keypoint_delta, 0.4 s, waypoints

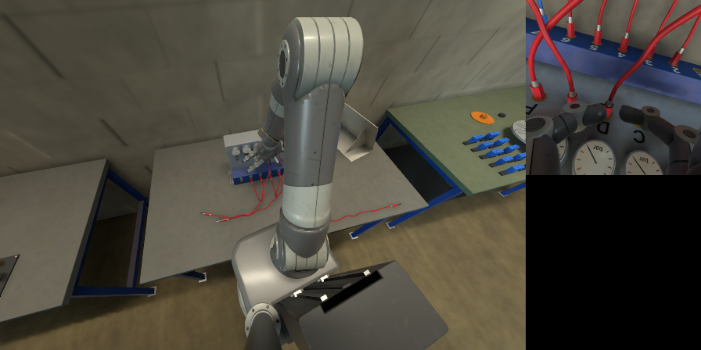R 28 718 589, -2 93 36, -91 14 -39, 14, tips 0 -20 158, 30 125 157, 0 17 160, -30 123 158. Base. Head -24 56. Camera 1697, 0 83 55, 100 0 0

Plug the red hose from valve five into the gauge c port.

R459450466503504492489505481t500496500i500500500m500505500r500502499 B500500500
